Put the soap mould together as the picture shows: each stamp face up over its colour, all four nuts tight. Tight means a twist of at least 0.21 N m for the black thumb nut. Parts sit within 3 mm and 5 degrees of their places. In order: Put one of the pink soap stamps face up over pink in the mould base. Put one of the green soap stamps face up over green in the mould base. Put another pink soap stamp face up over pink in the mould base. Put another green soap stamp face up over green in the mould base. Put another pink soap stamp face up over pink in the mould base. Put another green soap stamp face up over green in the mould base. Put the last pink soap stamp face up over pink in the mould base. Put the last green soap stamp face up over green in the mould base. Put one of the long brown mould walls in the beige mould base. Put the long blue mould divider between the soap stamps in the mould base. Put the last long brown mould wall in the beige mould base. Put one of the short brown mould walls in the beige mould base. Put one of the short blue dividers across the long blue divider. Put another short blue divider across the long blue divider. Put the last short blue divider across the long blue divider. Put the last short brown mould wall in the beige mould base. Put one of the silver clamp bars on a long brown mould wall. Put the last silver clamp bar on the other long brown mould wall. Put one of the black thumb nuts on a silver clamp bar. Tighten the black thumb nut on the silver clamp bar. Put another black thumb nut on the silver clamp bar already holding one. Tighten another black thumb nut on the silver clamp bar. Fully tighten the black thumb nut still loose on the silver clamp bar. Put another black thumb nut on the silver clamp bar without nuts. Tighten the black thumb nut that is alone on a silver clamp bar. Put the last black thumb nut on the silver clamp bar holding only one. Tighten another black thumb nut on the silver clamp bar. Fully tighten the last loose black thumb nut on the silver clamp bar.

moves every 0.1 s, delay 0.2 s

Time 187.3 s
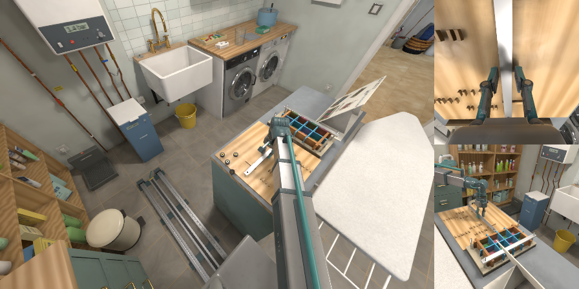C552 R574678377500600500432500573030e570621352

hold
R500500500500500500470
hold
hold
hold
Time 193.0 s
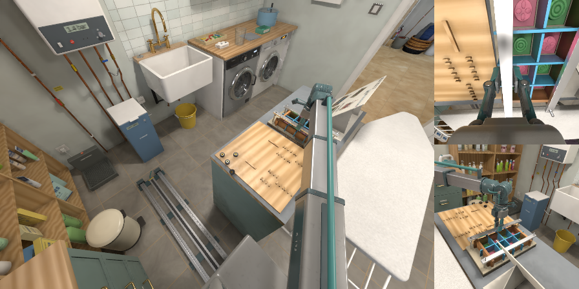C552 R625659412499600500576500565021e616603389

hold
R500505500
R500510500
R500513500
R500513500
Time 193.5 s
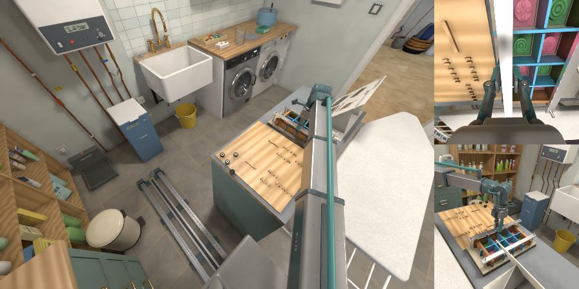C552 R625660412499600500576500565021e616604389

R500510500
R500507500
hold
hold
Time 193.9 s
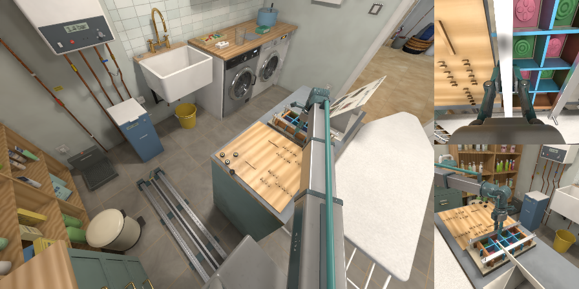C552 R625664412499600500576500565021e617608389

hold
hold
R500501500500500500520
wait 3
R500500500
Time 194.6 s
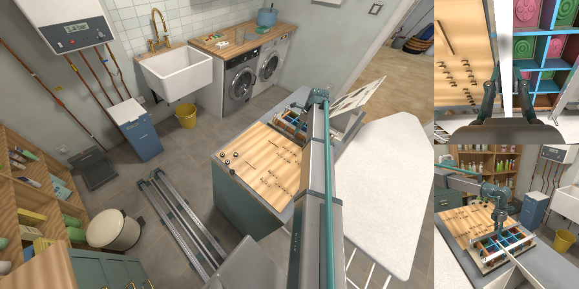C552 R625665412500600500576500565021e616609389

hold
R500498500
R499489499500499500500
R494479497500498500500
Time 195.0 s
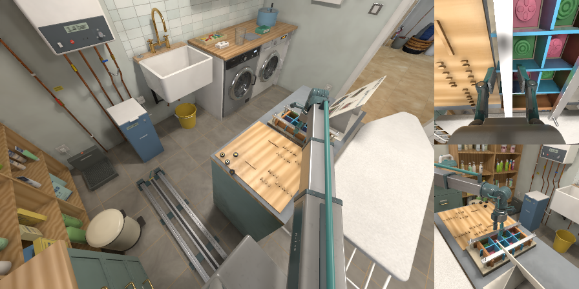C552 R625665412500600500576500565041e616609389

R478474490500491500500
R461476483500483500500
R446483476500477500500
R439488473500474500500
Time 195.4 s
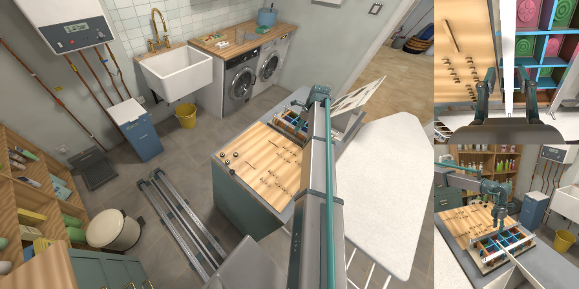C552 R623659411500600500574500568041e614604388

R436494471500473500500
R436497471500472500500
R435500471500472500500
R436501472500472501500
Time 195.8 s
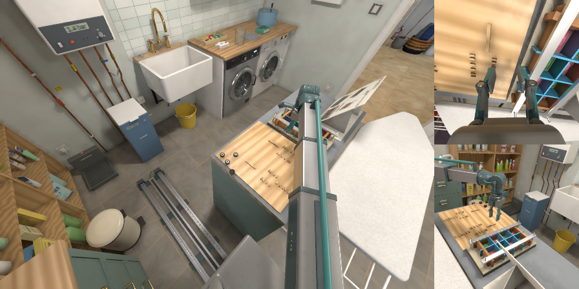C552 R604654403500600500551500586041e597600379

R436502472500473501500
R436503472500473501500
R436504471500473500500
R436506471499472500500
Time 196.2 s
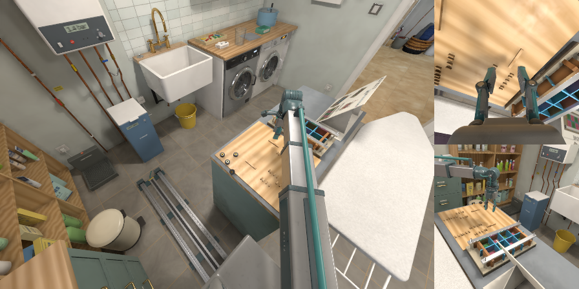C552 R581655393500600500520500598041e577600368

R436508472499472500500
R436509472499473501500
R436510472500473501500
R437512472500473501500
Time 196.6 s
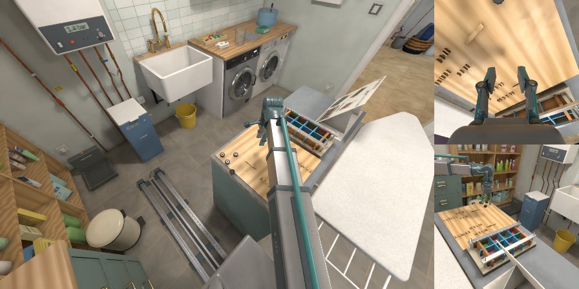C552 R559656383500600500487500599041e557602358

R438515472500473500500
R440518473500474500500
R446521476500477501500
R455522480500481501500
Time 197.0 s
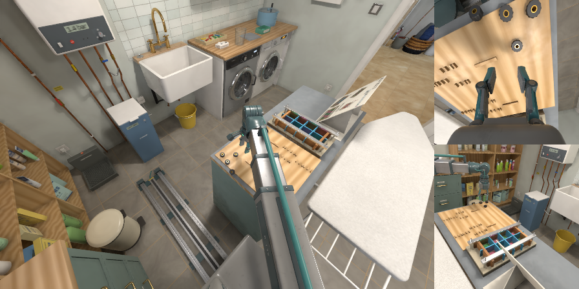C552 R537660374500600500456500590041e539606349

R468523486500486501500
R480522491500491500500
R490515495
hold
